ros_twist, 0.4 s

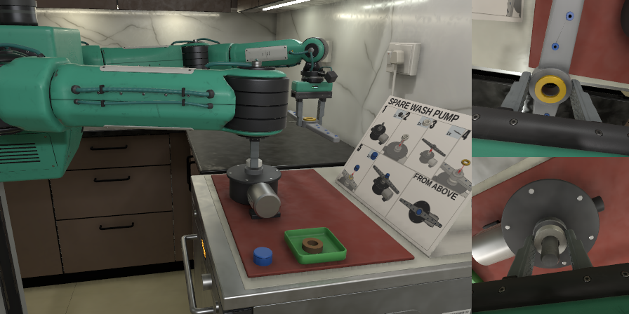R 572 0 112, 0 0 -100, 26 97 0, 41. L 779 118 183, 0 0 -100, -100 4 0, 53. Base. Camera 298 -899 425, 23 92 -31, 97 -24 1

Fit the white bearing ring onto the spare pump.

right_twist: {linear: {x: -0.001, y: -0.002, z: -0.014}, angular: {x: 0.00, y: 0.00, z: 0.00}}
right_gripper: {position: 0.060}
left_twist: {linear: {x: 0.000, y: 0.000, z: 0.000}, angular: {x: 0.00, y: 0.00, z: 0.00}}
left_gripper: {position: 0.043}
cmd_vel: {linear: {x: 0.000, y: 0.000}, angular: {z: 0.000}}
